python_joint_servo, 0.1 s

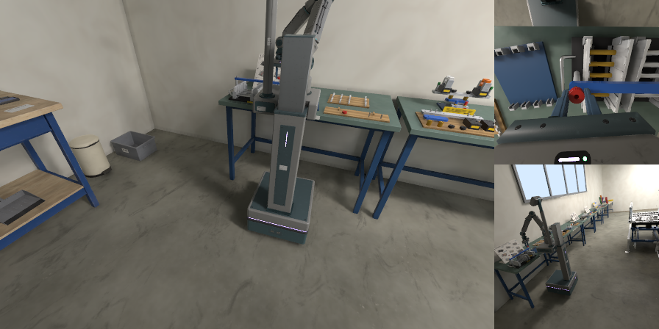R joints 24 34 63 132 -48 42 -107, 378 172 181, 0 0 -100, -1 100 0, 28. Torso joints 611. Base. Camera -1295 -133 569, 78 26 -57, 31 -95 0
arm.servo_j([0.420, 0.587, 1.095, 2.303, -0.833, 0.733, -1.870])
arm.gripper.move(0.028)
torso.move(0.611)
base.move(0.000, 0.000, 0.000)

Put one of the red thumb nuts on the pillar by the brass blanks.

arm.servo_j([0.401, 0.599, 1.075, 2.300, -0.850, 0.725, -1.856])
arm.gripper.move(0.000)
